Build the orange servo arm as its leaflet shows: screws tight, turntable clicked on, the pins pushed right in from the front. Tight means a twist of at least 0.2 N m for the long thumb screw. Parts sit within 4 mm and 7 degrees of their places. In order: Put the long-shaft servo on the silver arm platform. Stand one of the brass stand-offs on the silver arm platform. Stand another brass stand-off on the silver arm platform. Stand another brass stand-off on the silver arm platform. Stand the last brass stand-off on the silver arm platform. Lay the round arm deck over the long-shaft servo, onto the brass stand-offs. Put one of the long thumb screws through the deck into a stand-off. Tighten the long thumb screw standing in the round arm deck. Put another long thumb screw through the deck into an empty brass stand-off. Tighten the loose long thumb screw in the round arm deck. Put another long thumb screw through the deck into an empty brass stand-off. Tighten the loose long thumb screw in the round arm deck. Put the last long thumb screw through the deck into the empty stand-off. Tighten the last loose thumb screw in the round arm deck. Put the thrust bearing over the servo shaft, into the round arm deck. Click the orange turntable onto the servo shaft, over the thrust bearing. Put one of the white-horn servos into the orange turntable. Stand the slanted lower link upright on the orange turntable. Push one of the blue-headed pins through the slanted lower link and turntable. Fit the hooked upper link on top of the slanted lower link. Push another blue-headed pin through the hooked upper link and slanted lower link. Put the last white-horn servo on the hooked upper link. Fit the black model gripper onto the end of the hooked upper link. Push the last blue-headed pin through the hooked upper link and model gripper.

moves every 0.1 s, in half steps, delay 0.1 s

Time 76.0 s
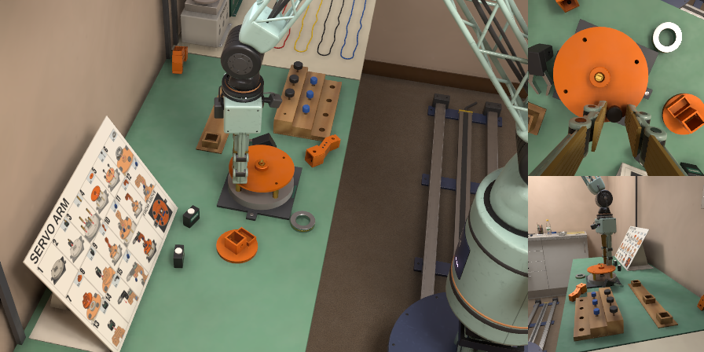C545 R495809566499600501515501401034e563628553

R500500500501420498500
R500500500501420498500
R500502500501420498500
R500500500500420500500
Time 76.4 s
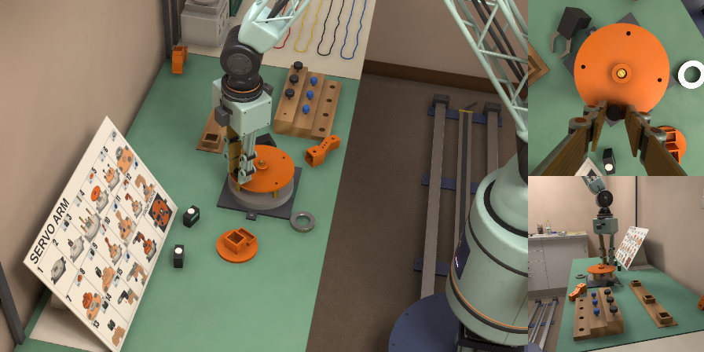C545 R495809566499600501569501428034e563628553

R500500500500420500500
R500500500503420499500
R500500500503420499500
R500500500501420498500
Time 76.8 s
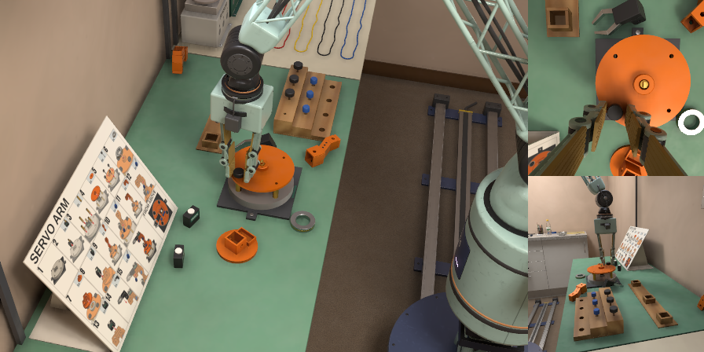C545 R495809565499600502598502481034e563628552

R501500503500420500500
R500500500500420500500
R500498500501420498500
R498498499501420498500
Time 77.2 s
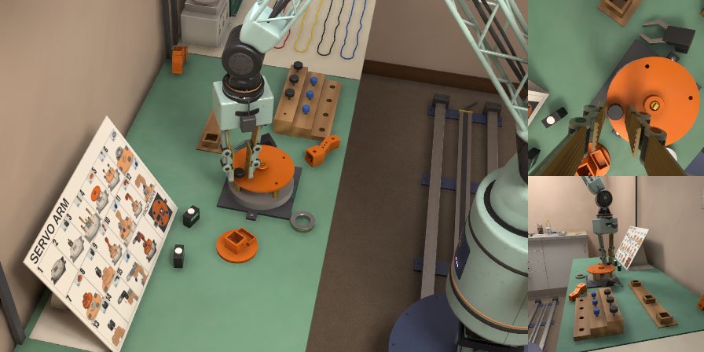C545 R495809565498600501591501541034e563628553

R498500499501420498500
R500500500501420498500
R500502500501420498500
R502500501500420500500
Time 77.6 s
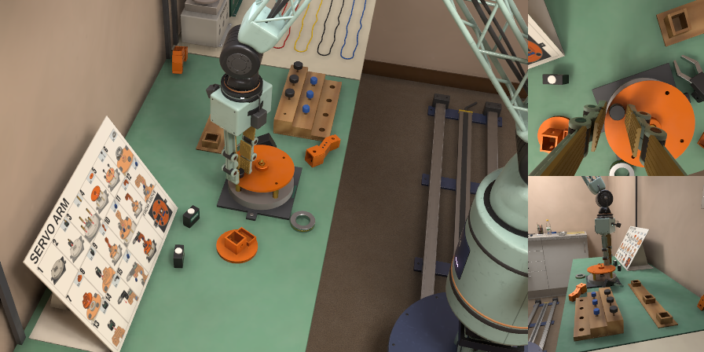C545 R495809565499600501551499586034e563628553

R500500500500420500500
R500500500503420499500
R500500500503420499500
R500500500501420498500
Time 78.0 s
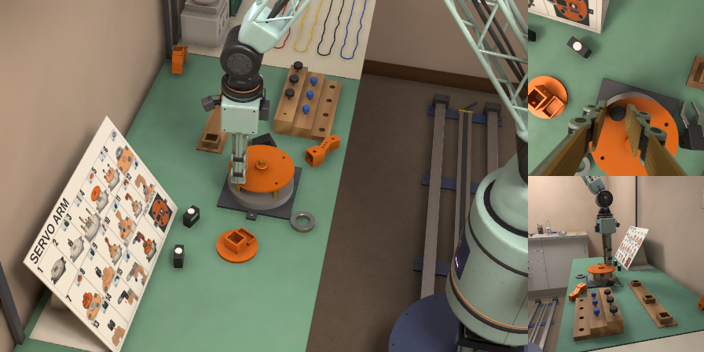C545 R495809565499600501491498600034e563628553

R500500500500420500500
R500500500500420500500
R500498500501422498500
R498500499501420498500
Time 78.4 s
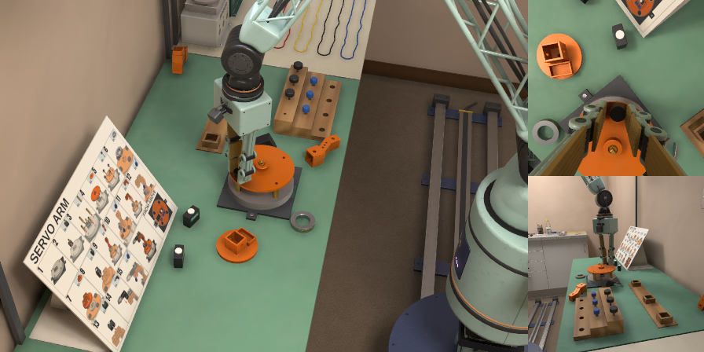C545 R495809565499600501436498576034e563628553

R499500497501420498500
R500500500502420501500
R500500500502420501500
R502500501501420498500
